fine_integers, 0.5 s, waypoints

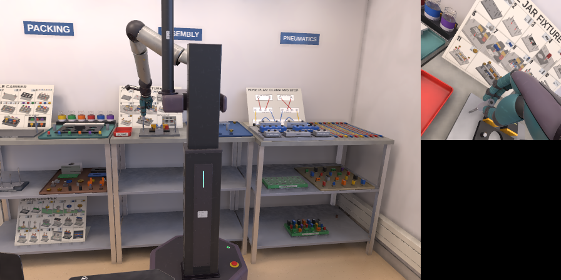R 495 296 120, 3 3 -100, 100 1 3, 7, tips 14 35 124, 24 56 125, 6 57 126, -10 43 56, -22 42 51. Base. Camera -1489 186 472, 96 -15 -25, -15 -99 3
49538,29559,11974,-22106,-22292,-649,652,1419,3516,12420,2379,5632,12537,634,5704,12580,-983,4273,5562,-2187,4176,5089,0,0,0

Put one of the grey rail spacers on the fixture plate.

49577,29579,10820,-22203,-22249,-619,0,1619,4716,12020,2233,4929,12323,634,5104,12280,-1008,4270,5556,-2152,4177,5092,68,17,9
